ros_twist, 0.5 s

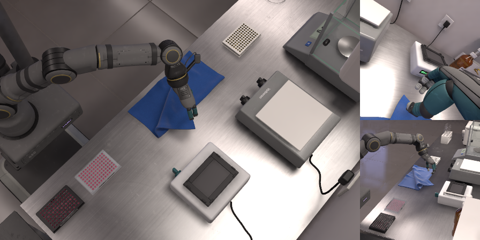R 495 396 992, 8 11 -99, 86 -52 2, 28, tips 13 19 104, 17 60 105, 3 60 105. Camera 862 -77 2295, -26 30 -92, 74 67 1

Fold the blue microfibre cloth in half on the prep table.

twist: {linear: {x: 0.018, y: -0.009, z: -0.061}, angular: {x: -0.08, y: 0.06, z: 0.00}}
gripper: {position: 0.029}
thumb: {thumb_x: 0.000, thumb_y: 0.000, thumb_z: 0.000}
index: {index_x: 0.000, index_y: 0.000, index_z: 0.000}
middle: {middle_x: 0.000, middle_y: 0.000, middle_z: 0.000}
